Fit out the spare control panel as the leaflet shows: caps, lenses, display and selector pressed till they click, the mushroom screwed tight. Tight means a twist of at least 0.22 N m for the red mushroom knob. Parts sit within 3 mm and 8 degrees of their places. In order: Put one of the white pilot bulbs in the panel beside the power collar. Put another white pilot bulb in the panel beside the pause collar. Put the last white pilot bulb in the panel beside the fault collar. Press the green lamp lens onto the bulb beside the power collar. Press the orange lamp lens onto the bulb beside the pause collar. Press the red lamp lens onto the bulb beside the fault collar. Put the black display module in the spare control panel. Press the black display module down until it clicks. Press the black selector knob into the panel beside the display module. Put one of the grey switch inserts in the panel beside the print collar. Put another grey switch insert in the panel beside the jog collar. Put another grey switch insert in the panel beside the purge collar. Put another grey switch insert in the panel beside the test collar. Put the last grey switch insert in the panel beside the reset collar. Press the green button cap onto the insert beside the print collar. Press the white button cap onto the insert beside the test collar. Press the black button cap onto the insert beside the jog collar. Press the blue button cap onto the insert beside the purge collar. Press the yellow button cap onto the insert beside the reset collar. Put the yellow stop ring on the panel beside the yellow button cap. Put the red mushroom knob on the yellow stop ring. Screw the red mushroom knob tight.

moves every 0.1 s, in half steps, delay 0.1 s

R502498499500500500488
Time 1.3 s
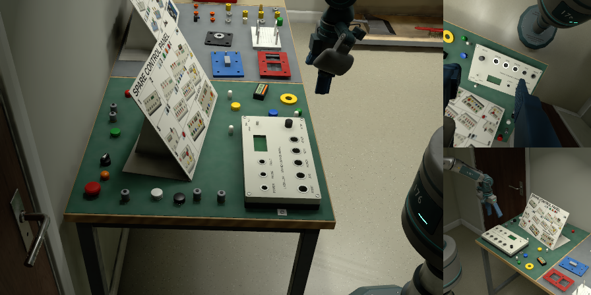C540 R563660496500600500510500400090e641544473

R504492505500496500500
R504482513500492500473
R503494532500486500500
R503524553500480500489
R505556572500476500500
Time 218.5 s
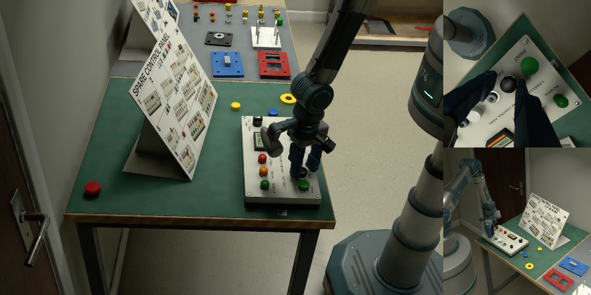C540 R554715481500600500413500450039e591563497

R498454528
R495452554
R492470584
R487490604
R486502615
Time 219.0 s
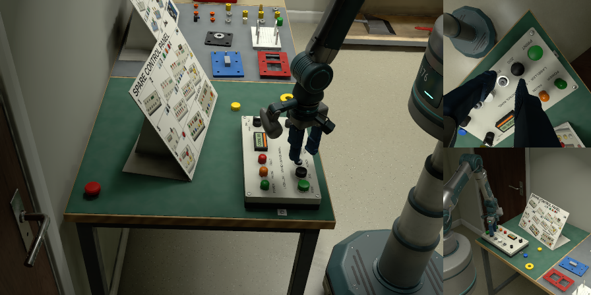C540 R553706493500600500413500450039e591555508

R487502617
R489500616
R487500617
R487500617
R486502615
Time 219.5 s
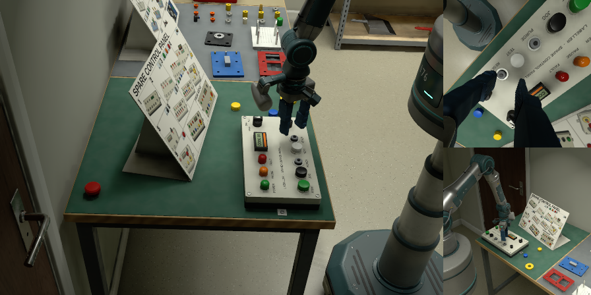C540 R549707519500600499413500450039e587554524

R486506615
R486512613
R485518611
R485526605
R488530585
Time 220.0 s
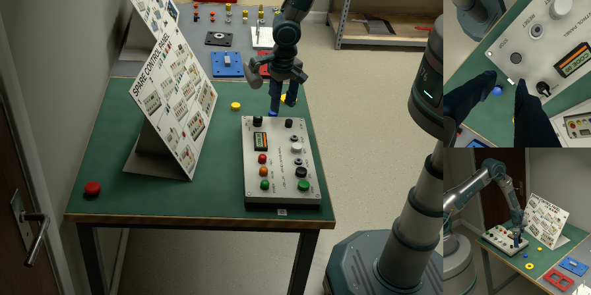C540 R545710551500600499413500450039e584560548

R491528561
R497524530
R501518510
R502508499
hold
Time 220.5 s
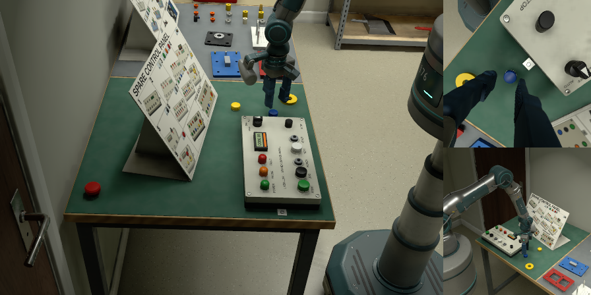C540 R543717562500600499413500450039e583566554

hold
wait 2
R503498495
hold
R503498495
hold
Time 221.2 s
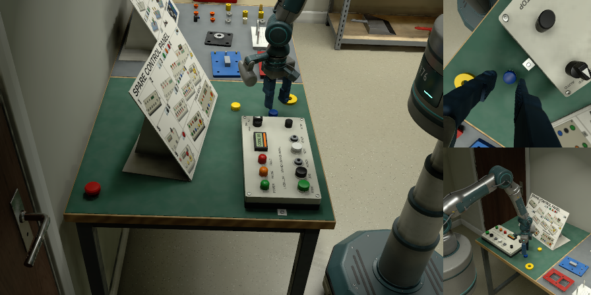C540 R543717561500600500413500450039e583566554

hold
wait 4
R500512500
R501528502
R502538501
R502534499
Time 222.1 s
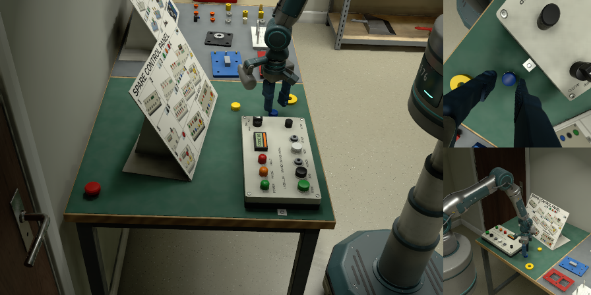C540 R543721562500600500413500450039e582569554

R504526499
R504518499
R504510501
hold
R502500499
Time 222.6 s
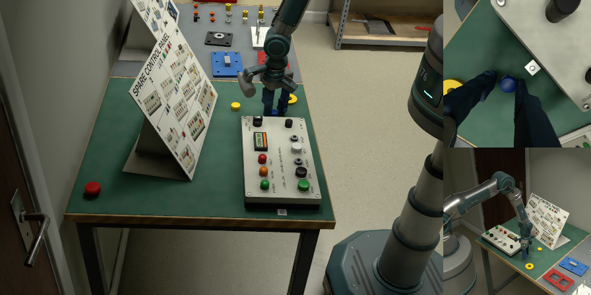C540 R544727562500600500413500450039e581575555

hold
R502498499500500500461
hold
hold
hold
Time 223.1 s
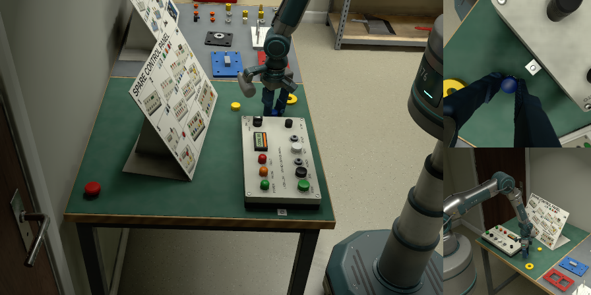C540 R544727562500600500413500450028e581575555

R503496497
hold
hold
hold
R502484499
R501468498
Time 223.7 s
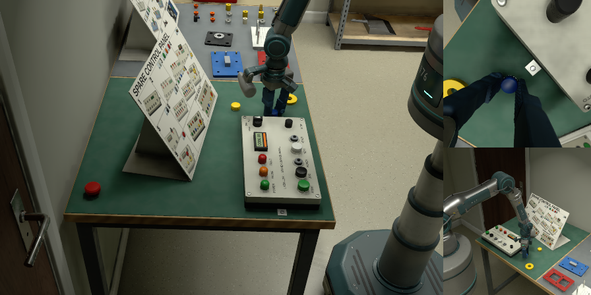C540 R544727562500600500413500450028e581575555

R502440493
R507422481
R508418456
R514432427
R516448407
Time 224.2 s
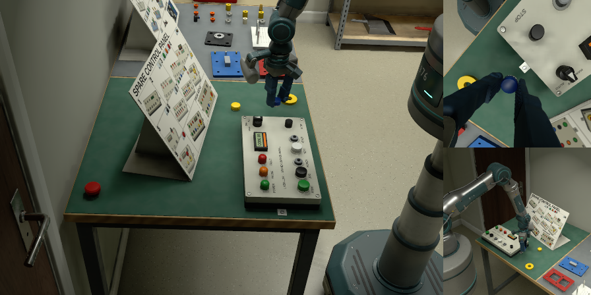C540 R544712556499600500413499450028e584562552

R514458400
R513470396
R512480394
R511492392
R511498392
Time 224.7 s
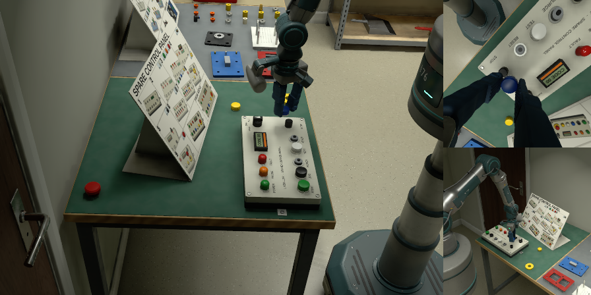C540 R547704531500600500413500450028e587553534

R516504393
R519506396
R525510396
R528510400
R526514419
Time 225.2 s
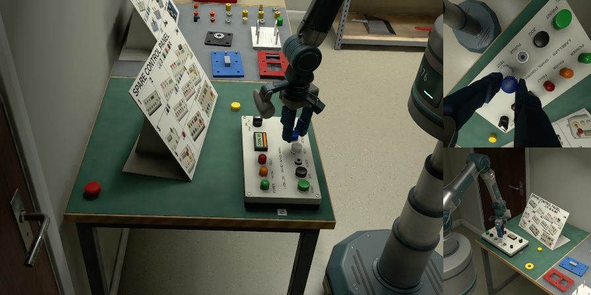C540 R551706504500600500413500450028e589554515

R520516442
R512518471
R505514490
hold
hold
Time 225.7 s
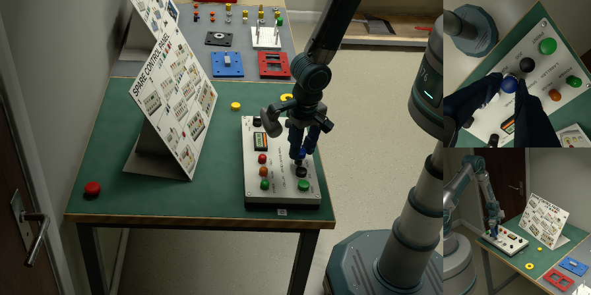C540 R554710493500600500413500450028e590558506

hold
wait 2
R501498504
R502498506
hold
hold
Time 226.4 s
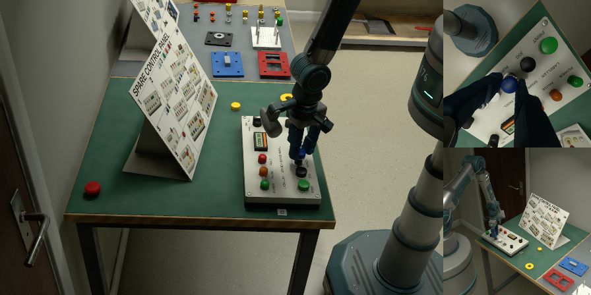C540 R554710494500600500413500450028e590558506

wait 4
R501500502
R501506504
R503510503
R503510503
R501508502
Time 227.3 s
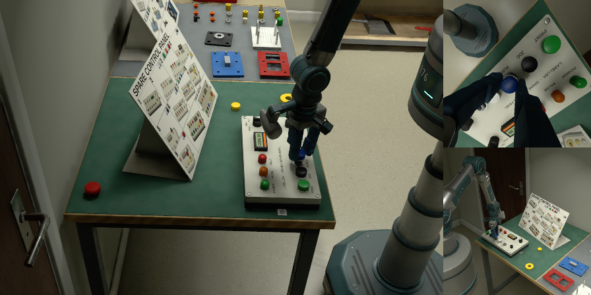C540 R554712494500600500413500450028e589559506

R501508502
R502510501
R502510501
R502510501
R501508502
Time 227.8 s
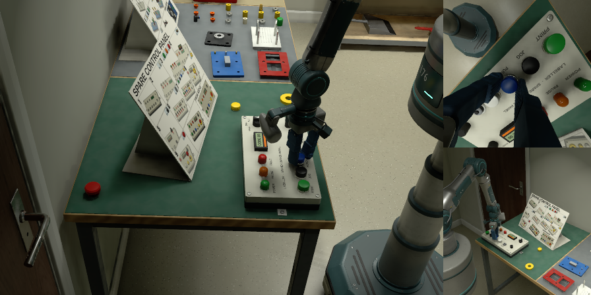C540 R554715494500600500413500450028e588562506

R502508501
R502504501
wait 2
R502500501
R502496501
hold
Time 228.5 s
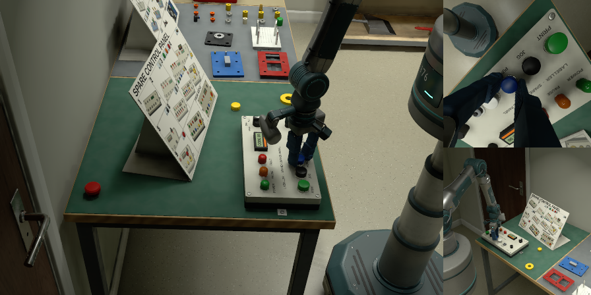C540 R554716494500600500413500450028e588563505

hold
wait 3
R500496500500502500514
R500498500500502500511
hold
hold
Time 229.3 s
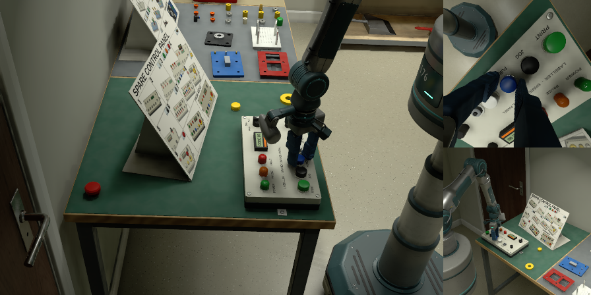C540 R554716494500600500413500451039e588563505

hold
R503496503
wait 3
R500496500
R498490501
R498476501
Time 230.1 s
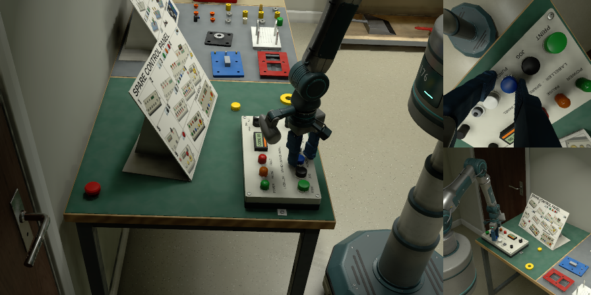C540 R554716494500600500413500451039e588563505

R499462504
R489450524
R473448548500498500500
R454460576500494500500
R445480594499488498500
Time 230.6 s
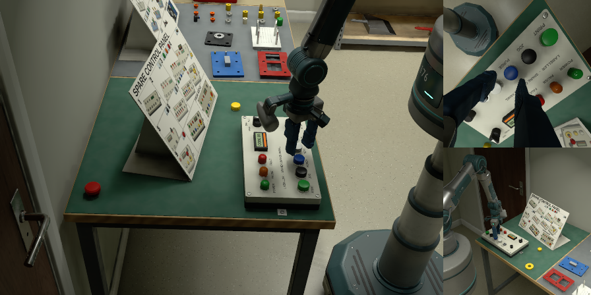C540 R550706500500600500413500450039e589555513

R441494603500486500500
R440498606500486500500
R442496605501486502500
R442496607500484500500
R446500606502484501500
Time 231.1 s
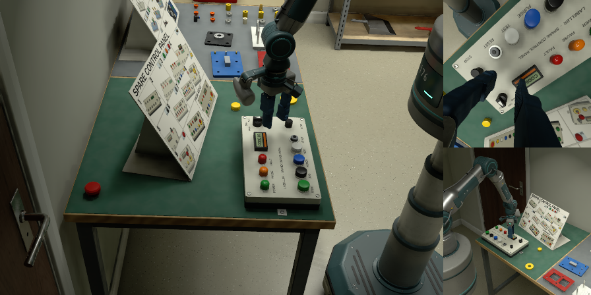C540 R535705526500600499420500440039e584559532

R446504606502486501500
R448510605501486502500
R451516607500486500500
R454528606501486502500
R457534599502486501500
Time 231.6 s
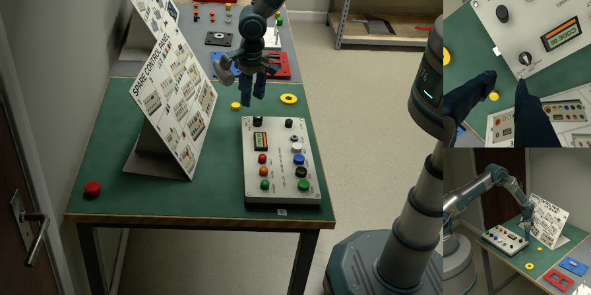C540 R522708553501600499429500430039e581570548

R468536581502488501500
R477534557501490502500
R490528528501494502500
R497520509
hold
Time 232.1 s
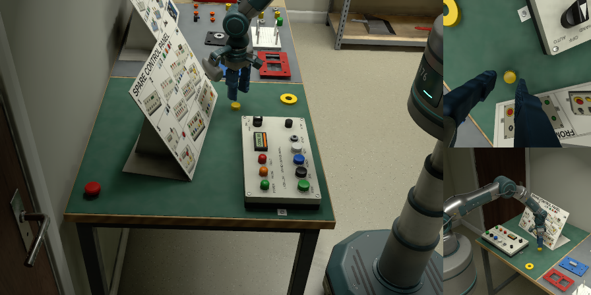C540 R515717569501600499435500424039e580583556

hold
hold
hold
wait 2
R503498495
hold
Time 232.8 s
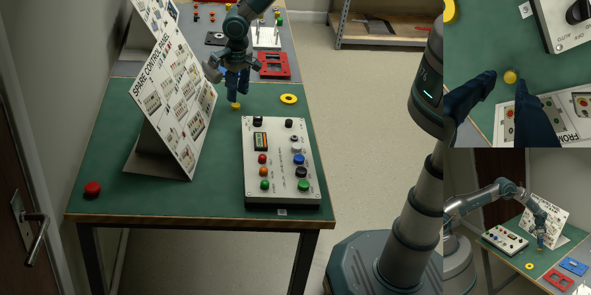C540 R515717569500600500435500424039e580583556

R503498495
R503496497
hold
hold
hold
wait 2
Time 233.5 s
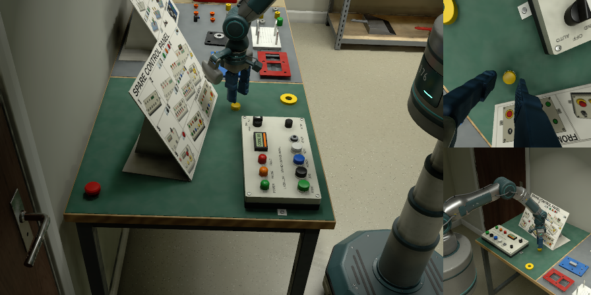C540 R515717568500600500435500424039e580583556

R502512499500498500500
R502528499
R502538499
R502534499
R504524499
R504518501
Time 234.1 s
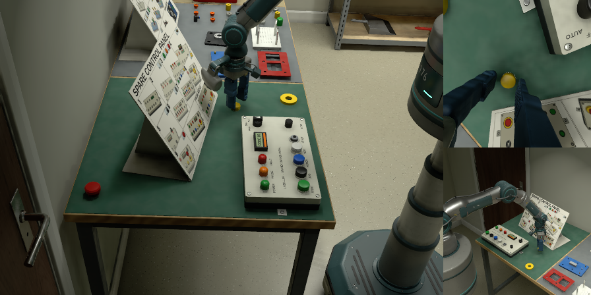C540 R515724568501600499436500424039e579590556

R504508501
R504504501
hold
R504498499501500502461
hold
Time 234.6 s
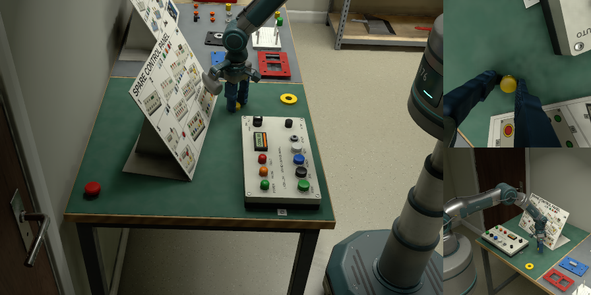C540 R515727569500600499436500424039e579592556

hold
hold
hold
hold
hold
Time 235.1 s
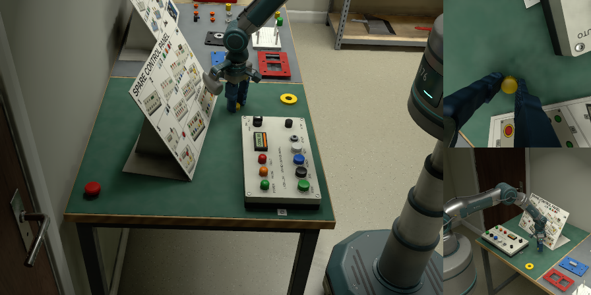C540 R515727569500600500436500424028e579592556

hold
R502484499
R505468496
R516446483
R533434465499502498500
R552438445501506498500
R569450431501508498500
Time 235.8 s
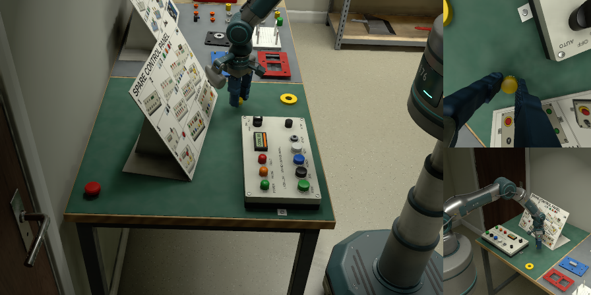C540 R518719566499600500435499424028e580581555

R582460425500508500500
R585460429499508498500
R587464428499508498500
R582466425499508498500
R575476415499508498500
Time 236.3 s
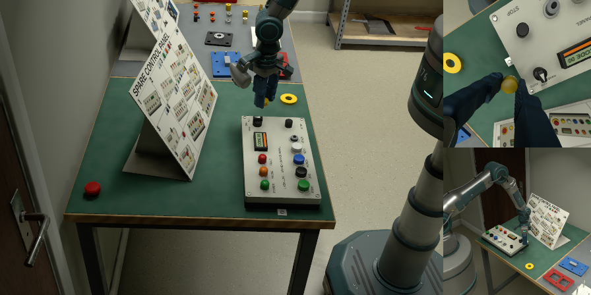C540 R539708547500600500430500429028e585557542

R564482406499508498500
R555492398499508498500
R549498400500508500500
R539512421498508501500
R526524448
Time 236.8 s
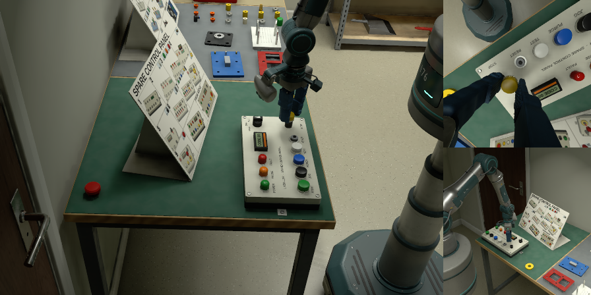C540 R552705525500600501425500434028e588552528

R514528477498504499500
R505520494
R502510501
hold
hold
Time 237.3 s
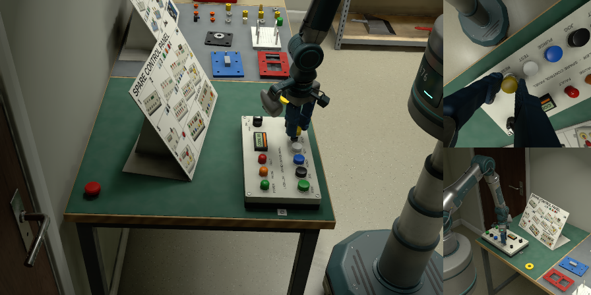C540 R555711518500600500423500436028e587556523

hold
hold
hold
R501498502
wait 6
R501498502
R501502504
R503506503
R503510503
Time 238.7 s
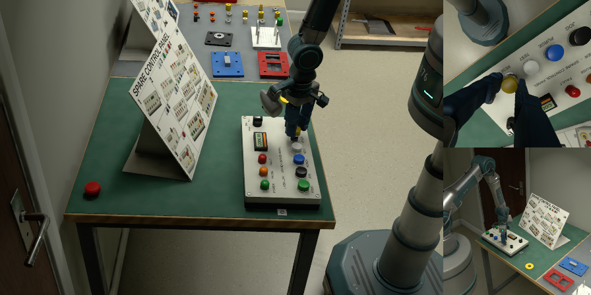C540 R555711519500600500423500436028e586556523

R502510501
R502510501
R502510499
R502510499
R502510499
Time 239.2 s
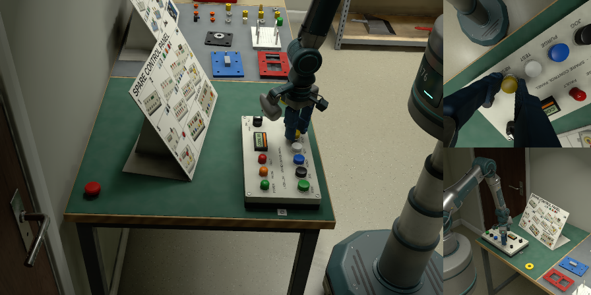C540 R555714519500600500423500436028e585559523

R502510501
R502508501
R502504501
hold
hold
R502500501
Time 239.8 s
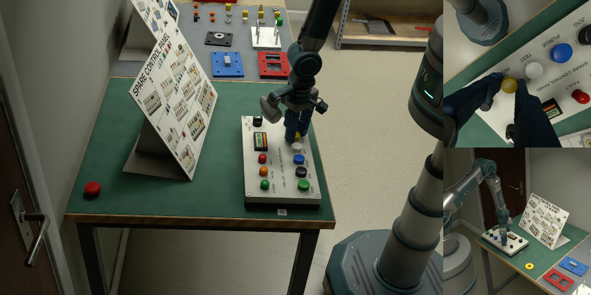C540 R555716519500600500423500436028e585561523

R502496501
hold
hold
hold
hold
hold
